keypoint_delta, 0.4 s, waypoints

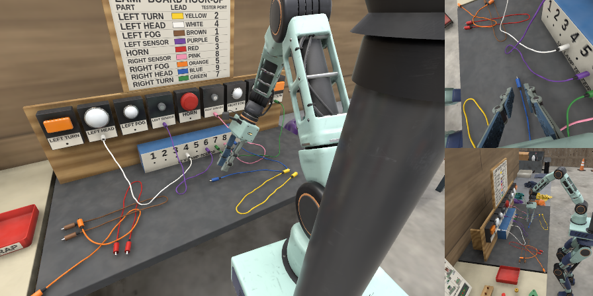R 2 485 692, -46 86 -20, -39 1 92, 28. Base. Camera 558, -1 52 86, 100 1 0

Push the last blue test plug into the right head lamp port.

R476544489501500501500499500
